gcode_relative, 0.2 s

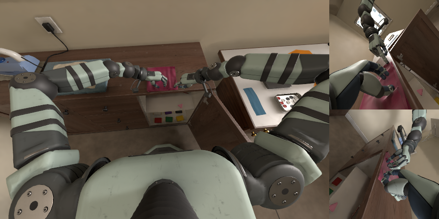R 478 -152 823, 25 -2 -97, 31 95 5, 0, tips 28 66 79, 24 93 102, 5 34 54, -8 32 49. L 500 -23 820, 3 -34 -94, -8 94 -34, 24, tips 12 -21 104, 20 -57 105, 5 -57 105, -8 -34 56. Camera 115 -7 1325, 42 -4 -91, -9 -100 0

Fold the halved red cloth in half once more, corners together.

T1 G91 G1 X-0.3 Y-5.0 Z-6.9
T2 G91 G1 X0.0 Y0.0 Z0.0 A0.0 B0.0 C0.0 S27.5
